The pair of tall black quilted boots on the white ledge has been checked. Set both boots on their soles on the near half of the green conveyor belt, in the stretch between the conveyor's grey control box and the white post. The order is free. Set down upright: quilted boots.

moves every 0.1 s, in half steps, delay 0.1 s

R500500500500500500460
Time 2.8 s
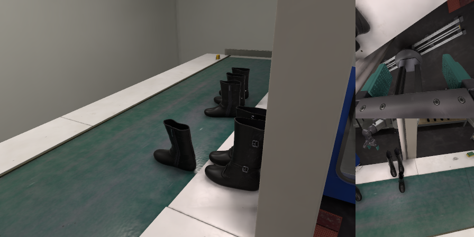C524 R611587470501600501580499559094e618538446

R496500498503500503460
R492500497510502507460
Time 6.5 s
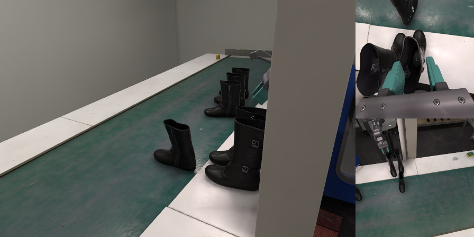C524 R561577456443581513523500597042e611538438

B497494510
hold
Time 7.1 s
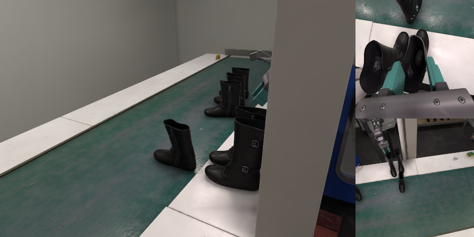C524 R561577454442581512520500598042e612538438

hold
hold
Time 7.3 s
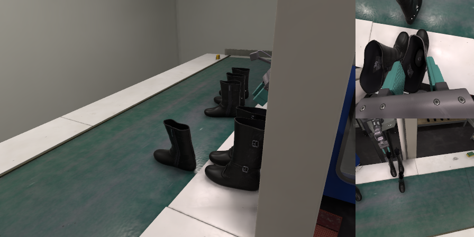C524 R561577454442581512520500598042e612538438

R488504487497502497500
R476506471496506493500
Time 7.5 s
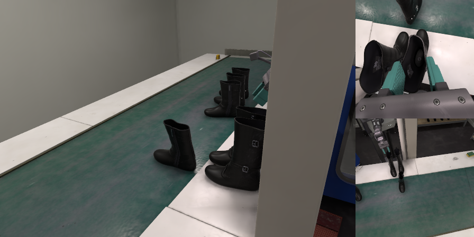C524 R560578454443581512521501598042e611538438

R461510455496508490500
R454512447495510488500
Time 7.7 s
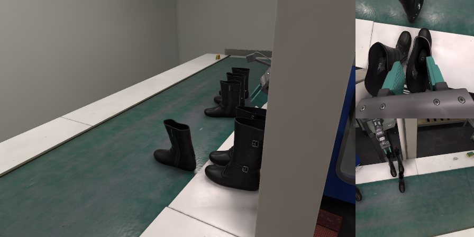C524 R556578449446584512524501597042e606538434

R454514447493510487500
R461512455493510490500
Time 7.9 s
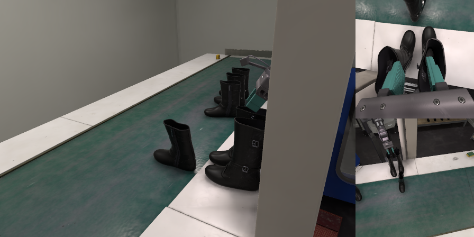C524 R552580444451586512527502596042e599538430

R472508466496506493500
R481504477496504496500
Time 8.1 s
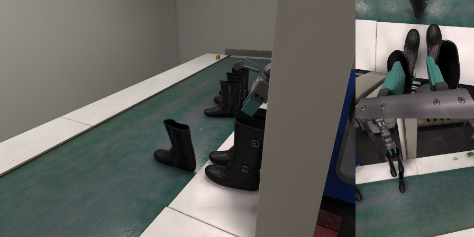C524 R549581441453587512530503595042e597538428

R489502488
hold
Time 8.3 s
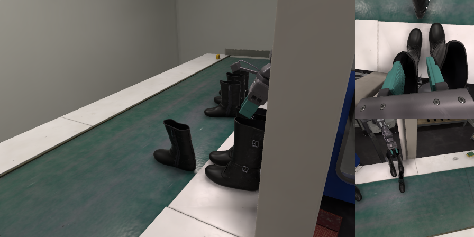C524 R547581438454588512531503595042e594538427

hold
hold
hold
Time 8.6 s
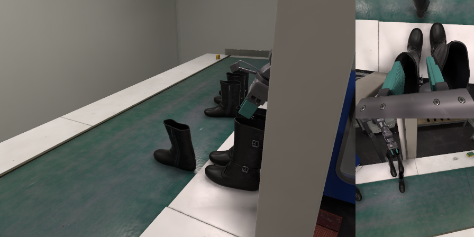C524 R547581438454588511531504595042e593538426

hold
R501502499
R501504499
R500504500
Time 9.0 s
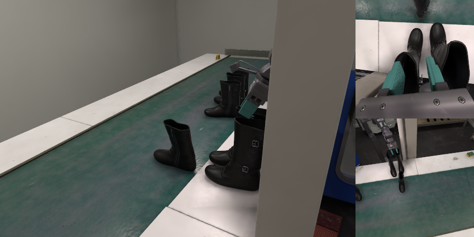C524 R547581438454588511531504595042e594538426

R500504500
R500506500
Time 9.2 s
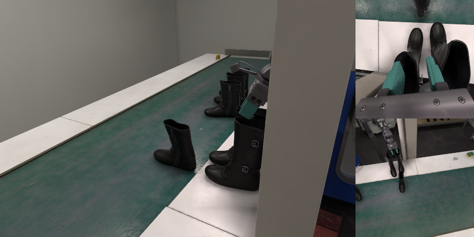C524 R547582438454588511531504595042e594539426

R500508500
R500508500
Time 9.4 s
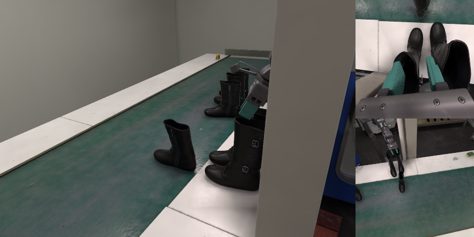C524 R547582438454588511531504595042e594539426

R500508500
R500508500
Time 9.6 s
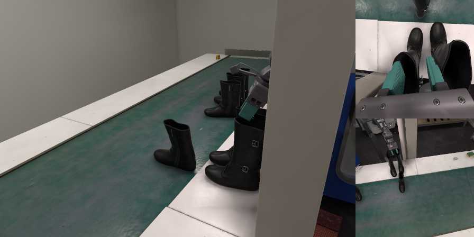C524 R547583438454588511531504595042e594540426

R500510500
R500510500
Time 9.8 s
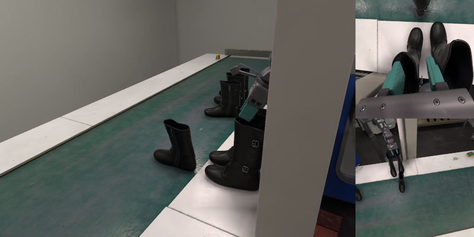C524 R547584438454588511531504595042e594541426

R500510500
R500510500
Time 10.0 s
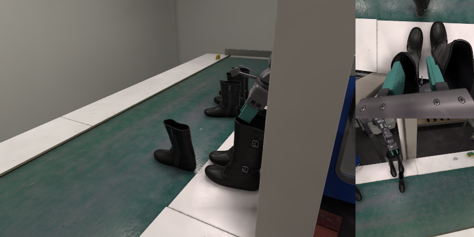C524 R547585438454588511531504595042e594542426

R500512500
R500512500
